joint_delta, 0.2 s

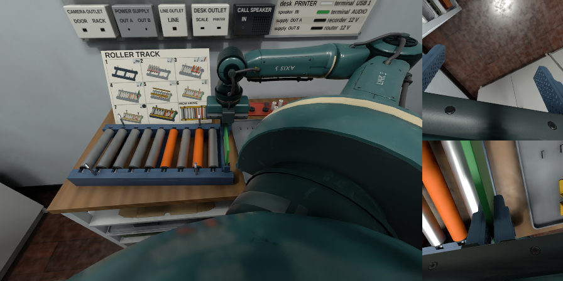R joints 41 99 -39 135 -86 87 88, 289 -373 116, 3 -4 -100, -76 -65 0, 5. L joints -25 131 31 98 126 -84 26, 433 341 257, 0 0 -100, 0 100 0, 110. Torso joints 324. Base. Head -50 45. Camera 82 -62 454, 46 -53 -71, -76 -65 0

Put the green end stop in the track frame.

R496502495508493490506495 B500500500 E500500
